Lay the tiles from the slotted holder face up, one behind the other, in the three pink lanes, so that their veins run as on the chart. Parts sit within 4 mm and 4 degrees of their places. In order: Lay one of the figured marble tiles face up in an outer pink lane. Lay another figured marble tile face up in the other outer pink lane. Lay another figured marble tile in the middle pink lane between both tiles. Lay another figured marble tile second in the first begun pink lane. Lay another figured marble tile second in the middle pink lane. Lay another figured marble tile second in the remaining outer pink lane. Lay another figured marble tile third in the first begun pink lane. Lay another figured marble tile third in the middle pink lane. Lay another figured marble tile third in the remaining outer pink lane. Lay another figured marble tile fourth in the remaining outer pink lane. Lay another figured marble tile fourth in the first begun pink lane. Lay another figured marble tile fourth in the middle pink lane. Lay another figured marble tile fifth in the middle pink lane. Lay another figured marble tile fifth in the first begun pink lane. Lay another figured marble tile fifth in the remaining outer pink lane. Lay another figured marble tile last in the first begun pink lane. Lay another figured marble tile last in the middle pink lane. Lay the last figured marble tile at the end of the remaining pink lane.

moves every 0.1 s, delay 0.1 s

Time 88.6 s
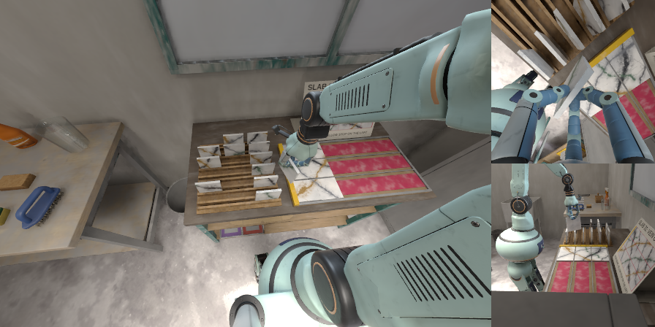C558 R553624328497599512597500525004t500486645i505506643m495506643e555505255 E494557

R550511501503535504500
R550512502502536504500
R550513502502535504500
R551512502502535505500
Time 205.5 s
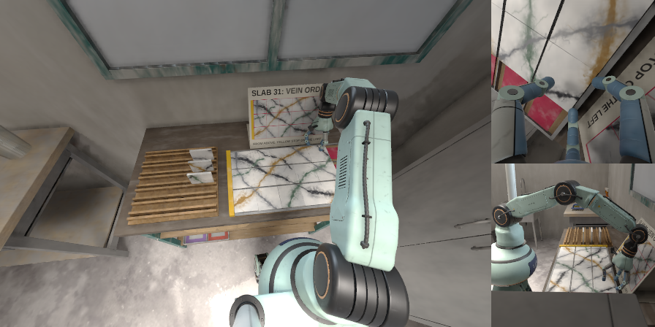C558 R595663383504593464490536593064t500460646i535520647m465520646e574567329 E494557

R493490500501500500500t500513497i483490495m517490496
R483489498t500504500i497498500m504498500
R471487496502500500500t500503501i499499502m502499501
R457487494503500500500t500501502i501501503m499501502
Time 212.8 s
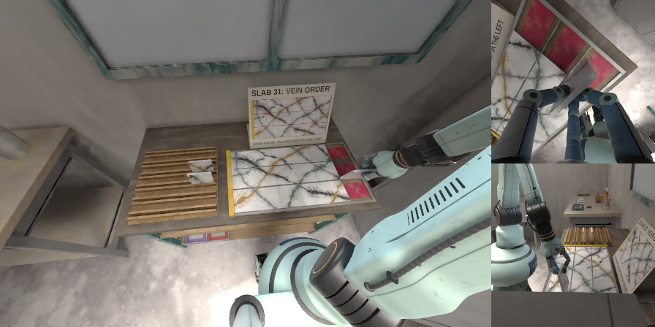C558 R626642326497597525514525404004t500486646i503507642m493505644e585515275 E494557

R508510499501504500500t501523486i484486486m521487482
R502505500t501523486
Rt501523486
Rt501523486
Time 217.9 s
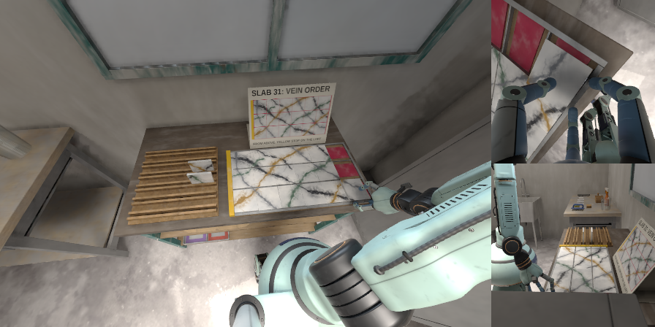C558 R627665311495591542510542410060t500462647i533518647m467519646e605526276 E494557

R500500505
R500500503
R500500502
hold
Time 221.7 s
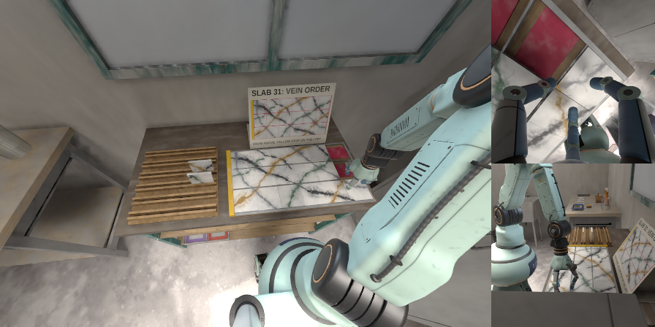C558 R619659329517598504530499405055t500466647i532518647m470517647e581522291 E494557

R453488505496477501500t500504500i495497500m504497500
R441490507495471501500t500502499i497498499m503498499
R436492508495468501500t500509497i489494496m511494496
R435494508495467501500t500504499i495497498m505498498
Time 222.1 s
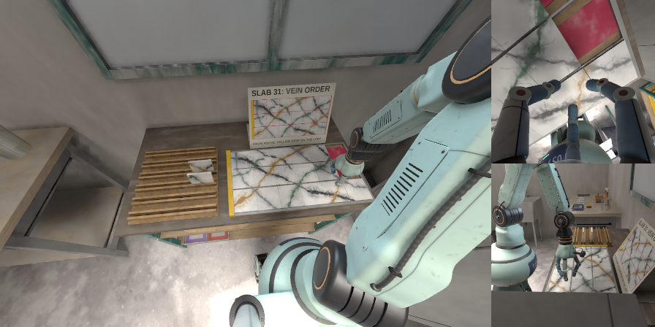C558 R593654332515599504568492427041t500471646i525514646m476514646e568517288 E494557

R434494508495466502500t500508498i490495497m509495497
R432495508494465502500t500497502i504502502m496503502
R432494508495465502500
R432493507495466503500
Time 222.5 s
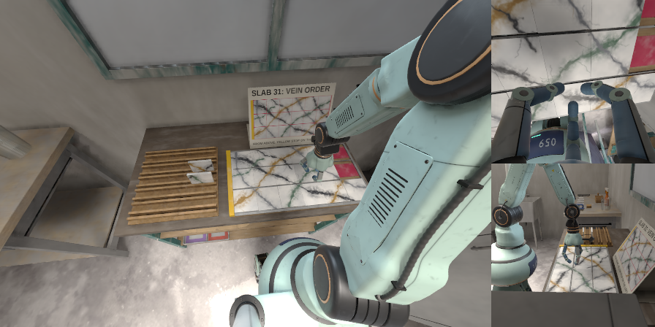C558 R568651335513599503593489465033t500475646i521512645m479512645e555515287 E494557

R433492507495466503500m497501501
R432492509496465503500
R432494508496466502500
R432495507496466502500
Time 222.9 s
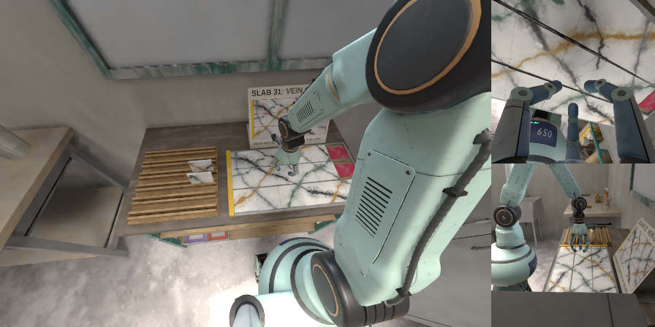C558 R538648338510600502598490517041t500472647i525514646m475514646e544516287 E494557

R432494508497465503500
R432492509497465503500
R433493509497466503500
R432493509497465503500
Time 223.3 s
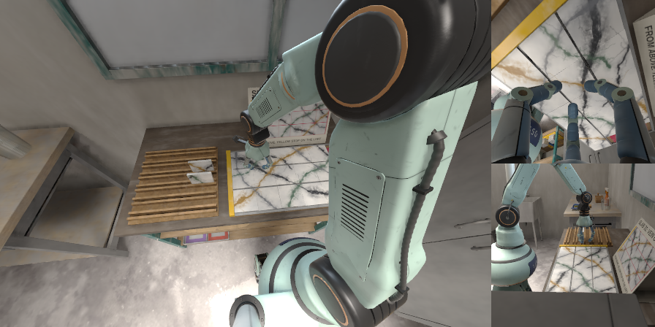C558 R508645341507600502577494564041t500472647i525514646m475514646e532520289 E494557

R432493508498465503500
R432492508498466503500
R432491509498466503500
R434492509499466503500
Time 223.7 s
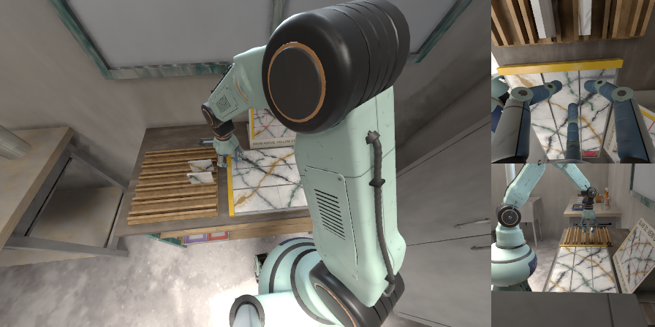C558 R479641344503600501534498594041t500472647i525514646m475514646e519527291 E494557

R443495507499470503500
R455499505499477502500
R470502504500485502500
R484503502500492501500
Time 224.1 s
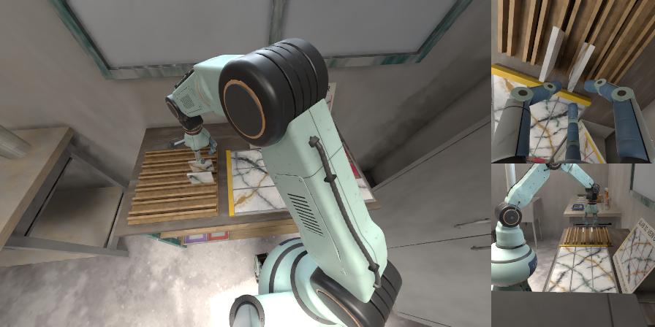C558 R456639347501600499494501600041t500472647i525514646m475514646e509535294 E494557

R493502501500496501500
hold
hold
hold
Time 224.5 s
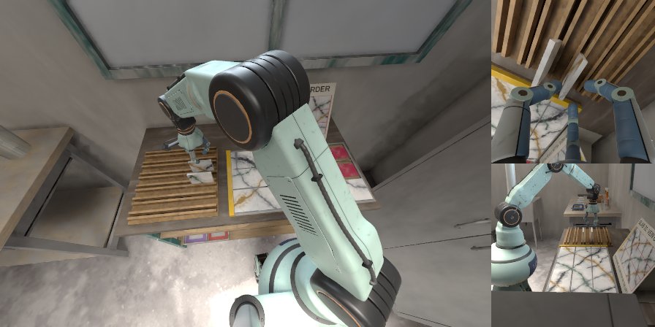C558 R453640347500600500489500599041t500472647i525514646m475514646e508536294 E494557

R500507500
R500516500
R500523500
R501525500501500500500t500506500i495498500m505498500
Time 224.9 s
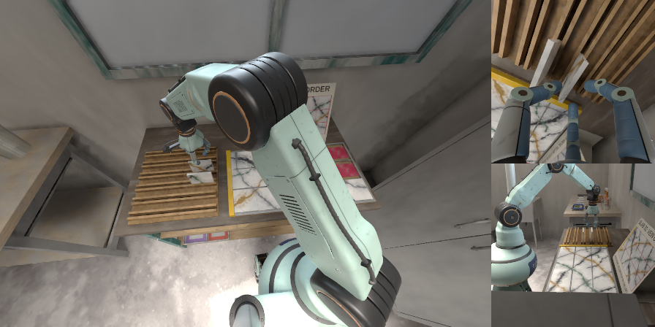C558 R453646347500600499489501599041t500472647i525514646m475514646e507538296 E494557

R500519500t500512500i490494500m510495500
R500512500t500512500i490494500m510494500
R500505500t500512500i490494500m510494500
Rt500505500i495498500m504497500
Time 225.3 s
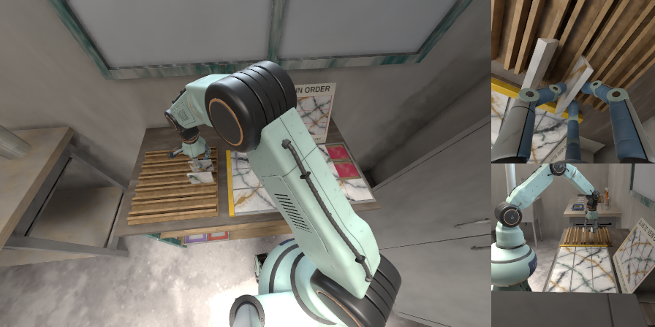C558 R453652347500600500489500599018t500484647i515509647m485509647e505541297 E494557

Rt500501500i495497500m505497500
Rt500506497i495496497m505496497
Rt500515493i486490491m515491491
Rt500522488i479486484m522487484
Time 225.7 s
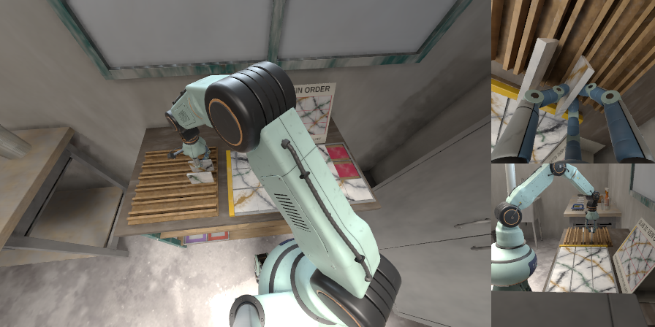C558 R453652347500600500489500599012t500485647i511508646m488508646e505541297 E494557

Ri482487487m518487487
R500495500i488487490m511487491
R499489500t500518490i489487491m509487492
R499478500i490487491
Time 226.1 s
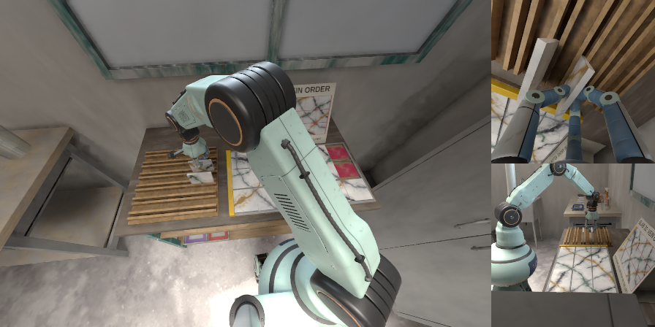C558 R453651347500600500489500599005t500487647i506507644m494507644e506540296 E494557

R500466500m508487493
R503456501500499500500i491486492
R508451501500498499500m507486493
R520459501500495499500t500518490i487489490m512489490
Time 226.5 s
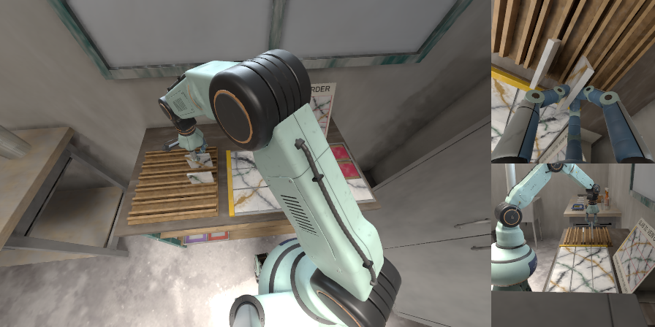C558 R455633347500600501488499599005t500486647i507506644m494506644e511532292 E494557

R533470500500492499500
R548486500499488498500
R559499500499485497500
R564505500499483496500t500517491i488490491m511490491
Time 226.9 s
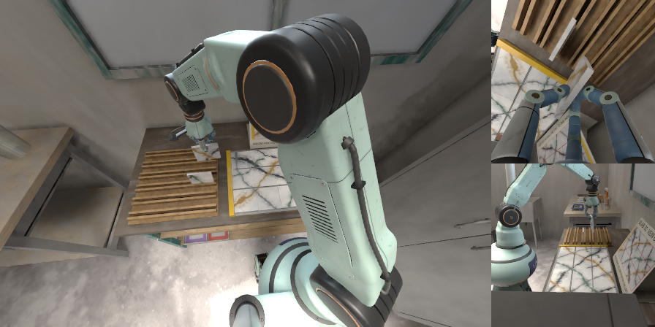C558 R471625348501600501474500596005t500486647i506507644m495507643e523523288 E494557

R565506499500483496500
R566505499500483496500
R566503500499483496500
R567504501498483496500
